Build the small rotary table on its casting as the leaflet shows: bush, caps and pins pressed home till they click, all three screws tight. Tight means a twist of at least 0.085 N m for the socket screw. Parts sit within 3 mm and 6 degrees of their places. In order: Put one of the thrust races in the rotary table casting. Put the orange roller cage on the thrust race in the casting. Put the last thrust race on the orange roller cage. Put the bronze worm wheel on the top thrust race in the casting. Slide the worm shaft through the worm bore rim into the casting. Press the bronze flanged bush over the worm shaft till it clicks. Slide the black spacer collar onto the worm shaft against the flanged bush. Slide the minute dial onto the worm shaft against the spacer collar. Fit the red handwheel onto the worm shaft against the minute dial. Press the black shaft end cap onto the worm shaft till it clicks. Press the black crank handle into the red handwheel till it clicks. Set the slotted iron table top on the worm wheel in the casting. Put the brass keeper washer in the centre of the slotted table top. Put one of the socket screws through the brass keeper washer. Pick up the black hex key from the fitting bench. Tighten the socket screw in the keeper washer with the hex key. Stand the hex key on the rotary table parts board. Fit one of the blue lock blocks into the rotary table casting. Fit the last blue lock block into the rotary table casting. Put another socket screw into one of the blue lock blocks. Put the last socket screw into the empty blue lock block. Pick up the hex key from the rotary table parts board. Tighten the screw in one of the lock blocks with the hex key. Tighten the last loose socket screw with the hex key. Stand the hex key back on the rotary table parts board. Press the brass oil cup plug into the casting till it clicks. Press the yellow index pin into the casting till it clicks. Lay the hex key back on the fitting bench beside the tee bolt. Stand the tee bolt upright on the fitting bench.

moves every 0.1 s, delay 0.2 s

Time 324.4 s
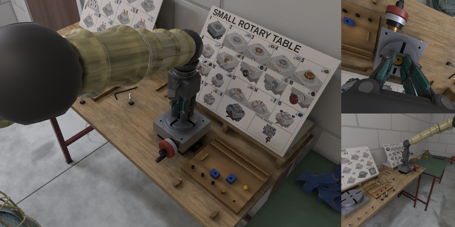C546 R508665417500600500426500568019e459554321

R500492492500482500500
R501495491500482500500
R501498491500482500500e500509487
R501500490500482500500
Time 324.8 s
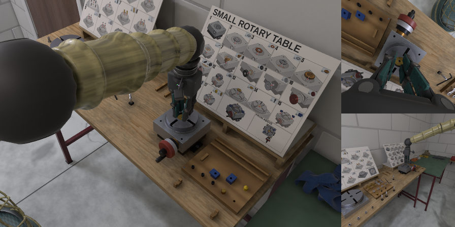C546 R509660413500600500412499548018e458555315

R502501489500482500500
R502501489500482500500
R501500490499482500500e500510488
R501500490499482499500
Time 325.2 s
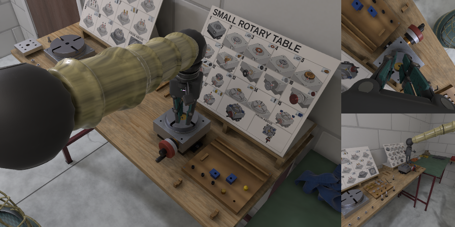C546 R510660409499600501402499522018e458559309

R501501490500482499500
R501501490500482500500
R501500490500482500500
R501500490500481500500
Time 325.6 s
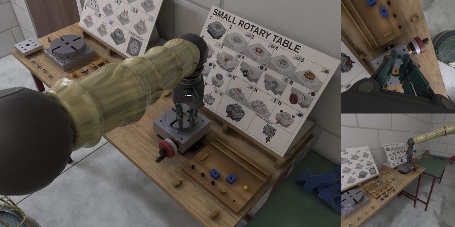C546 R511661404500600500400500494018e458563303

R501501490500482500500e500511488
R502501490500482500500
R502501489500482500500
R501500490499482500500
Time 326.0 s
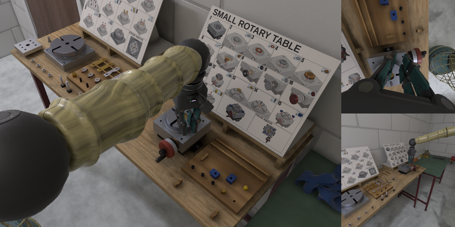C546 R511661399500600500406500467018e457567298

R501500490499482500500e498511490
R501500491500482500500
R501501490500482500500
R502500489500482500500
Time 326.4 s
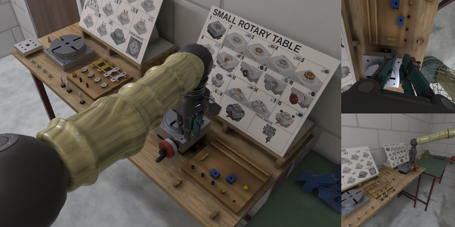C546 R512662395500600500419500442018e456572293

R502500490500482500500
R501500490500482500500
R501501490500482500500
R501501490500482499500
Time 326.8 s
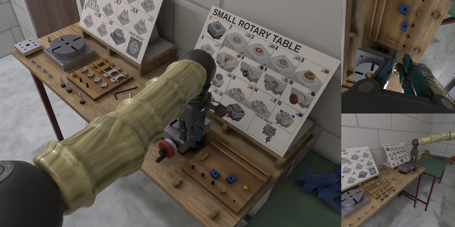C546 R514662390499600500438500422018e455576289

R501500490500482499500e498513490
R501500490499482500500
R502500490500482500500
R502501490500482500500
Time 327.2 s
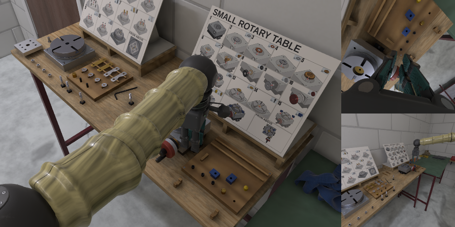C546 R514663385500600500462500408018e454581284

R501502490500482500500
R501502490500481500500e498515491
R502503491499482500500e499520492
R502506491499482500500
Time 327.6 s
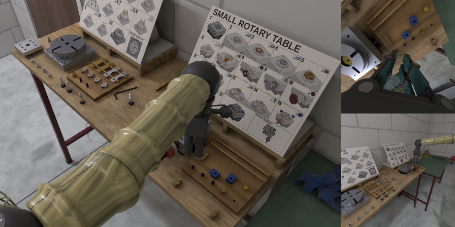C546 R515663381500600501489501401018e453586280

R503509493500482500500e499516494
R504510493500482500500
R504513493500482500500
R503513496500482499500
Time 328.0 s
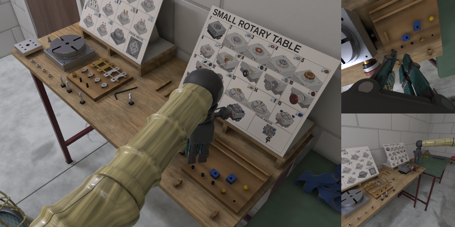C546 R517666377499600500517500401018e452594276

R503513497500483499500
R502515499500487500500
R501516500500492500500
R499515501500496499500
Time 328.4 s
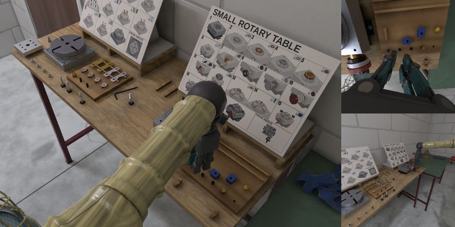C546 R519672374500600500543500410018e452596276

R498513501
R497509501
R498505502500500500500
R498502501
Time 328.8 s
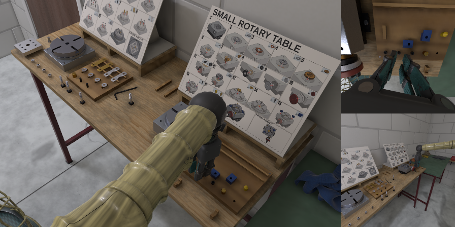C546 R520679374500600500550500413018e453595277

R498500501
hold
hold
hold
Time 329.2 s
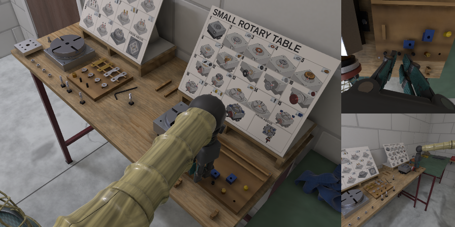C546 R520681374500600500550500413018e453595277

hold
R499501500
hold
hold
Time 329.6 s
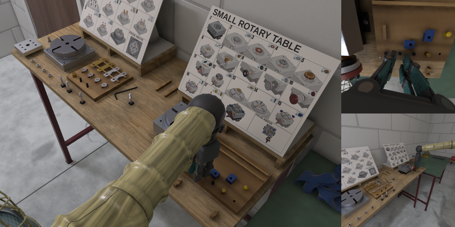C546 R519681374500600500550500413018e453595277

R500501499
hold
hold
R500501500
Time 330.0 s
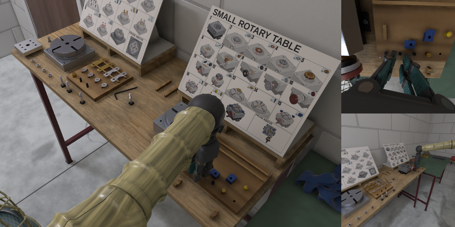C546 R519681374500600500550500413018e453595277

hold
hold
hold
hold
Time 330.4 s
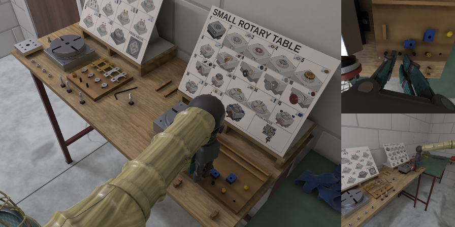C546 R519681374500600500550500413018e453595277

R499500500
R499501500
R499504501
R499505501
R499506501
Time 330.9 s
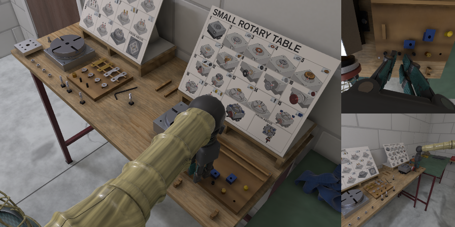C546 R519682374500600500550500413018e453595277

R499505500
R499503500
R499501501
hold
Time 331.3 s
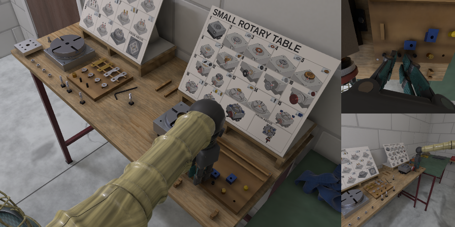C546 R519685374500600500550500413018e454595278

hold
R498499501
hold
hold
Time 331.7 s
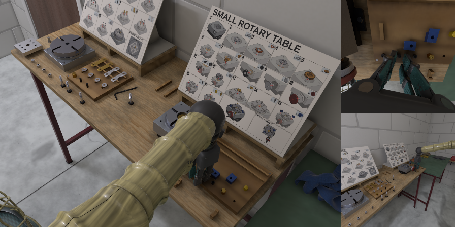C546 R520685374500600500550500413018e454595278

hold
hold
R499499501
hold
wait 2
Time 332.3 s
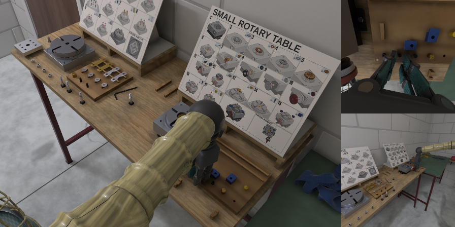C546 R519685374500600500550500413018e454595278

R499500500500500500482
hold
hold
hold
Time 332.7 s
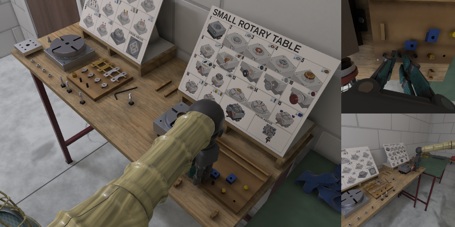C546 R519685374500600500550500413018e454595278

hold
hold
hold
hold
